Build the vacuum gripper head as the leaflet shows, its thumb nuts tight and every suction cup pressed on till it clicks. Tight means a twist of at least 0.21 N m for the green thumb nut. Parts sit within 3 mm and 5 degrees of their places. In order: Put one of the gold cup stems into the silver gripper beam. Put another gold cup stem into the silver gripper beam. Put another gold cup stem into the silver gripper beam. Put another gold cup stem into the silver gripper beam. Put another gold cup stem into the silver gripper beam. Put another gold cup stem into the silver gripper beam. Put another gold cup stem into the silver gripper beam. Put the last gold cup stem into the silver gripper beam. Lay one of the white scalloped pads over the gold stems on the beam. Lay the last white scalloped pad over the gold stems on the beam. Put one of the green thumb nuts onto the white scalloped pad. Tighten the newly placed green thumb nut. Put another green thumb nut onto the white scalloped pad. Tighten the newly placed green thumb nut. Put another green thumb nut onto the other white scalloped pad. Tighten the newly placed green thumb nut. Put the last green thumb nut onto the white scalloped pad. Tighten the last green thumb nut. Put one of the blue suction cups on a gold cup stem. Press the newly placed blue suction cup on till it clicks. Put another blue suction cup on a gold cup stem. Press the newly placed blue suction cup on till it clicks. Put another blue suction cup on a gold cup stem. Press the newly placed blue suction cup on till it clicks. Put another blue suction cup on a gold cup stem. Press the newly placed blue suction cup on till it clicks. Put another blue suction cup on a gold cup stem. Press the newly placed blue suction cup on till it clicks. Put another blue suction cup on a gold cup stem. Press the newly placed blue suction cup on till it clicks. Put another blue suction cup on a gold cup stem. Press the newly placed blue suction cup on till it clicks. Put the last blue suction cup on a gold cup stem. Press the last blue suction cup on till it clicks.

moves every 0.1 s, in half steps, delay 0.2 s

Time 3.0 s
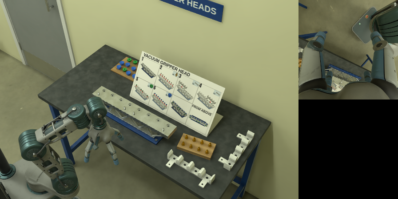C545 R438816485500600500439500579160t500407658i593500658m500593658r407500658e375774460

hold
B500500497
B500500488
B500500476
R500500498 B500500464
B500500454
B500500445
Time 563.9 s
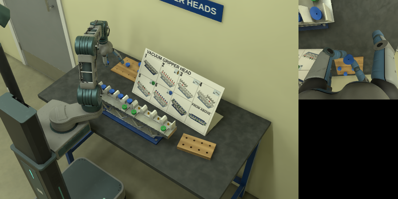C545 R423843665501600501496500600023t500480656i597500656m500522657r403500656e414759598

R563490416498504502500
R569494420500504500500
R570494422500506500500e507502440
R570494422498506500500
R570496420498506500500
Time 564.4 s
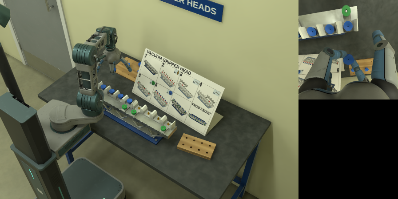C545 R437839643500600501501499600023t500480656i597500656m500522657r403500656e415756578

R570496420
R570496420500506500500
R570494420500506500500
R568494422498506500500t500517492m500469481
R568496423498504500500
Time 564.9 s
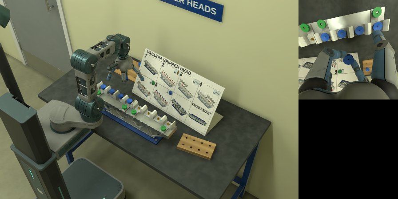C545 R456838622500600501506499600023t500480656i597500656m500522657r403500656e416757565

R570496424498506500500
R570494422
R568494422500506498500
R568494422500506498500
R568496422498506498500
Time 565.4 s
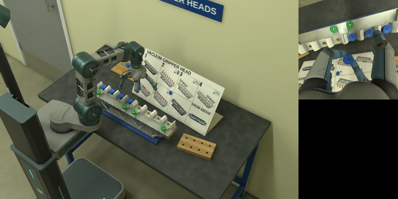C545 R474836601499600500510500599022t500480657i597500656m500521657r403500656e418757559

R568496423498504500500e530508481
R566496423498506500500
R568498422500506498500
R570502424500508498500
R570504424500508498500
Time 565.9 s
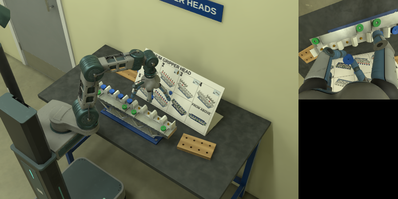C545 R492835580499600500515500599022t500480657i597500656m500521657r403500656e425759555

R568508423498508498500
R560514434498506498500
R548522450498506500500
R533532468
R518542481
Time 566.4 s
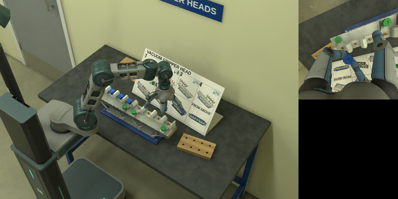C545 R509837562500600500521500598022t500480657i597500656m500521657r403500656e437763551

R508544489500500498500
R505542495
R504538499
R502532500
R500528500
